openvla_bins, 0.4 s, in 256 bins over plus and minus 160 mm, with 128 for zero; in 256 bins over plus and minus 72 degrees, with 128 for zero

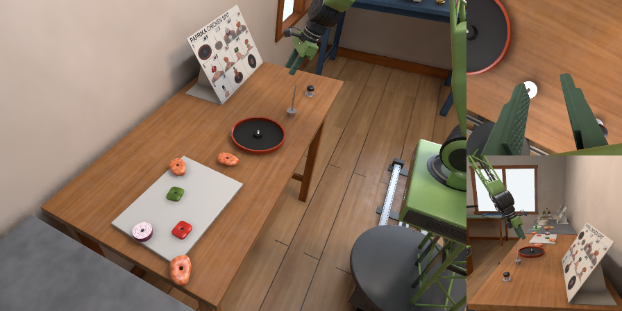R 214 -325 1257, -40 67 63, -18 -73 66, 36. Base. Camera 815, -1 -72 -69

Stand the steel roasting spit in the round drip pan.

143 157 110 126 133 111 89 128 128 128
